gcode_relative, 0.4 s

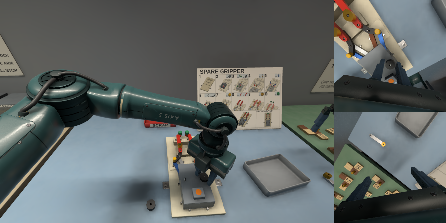R 424 -597 132, 0 0 -100, 58 82 0, 110. L 347 -128 61, 0 0 -100, -75 -66 0, 31. Base. Camera 118 -5 443, 84 -5 -54, -6 -100 0

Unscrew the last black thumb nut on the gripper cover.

T2 G91 G1 X0.0 Y0.0 Z0.0 A-0.4 B0.0 C-48.2 S31.0
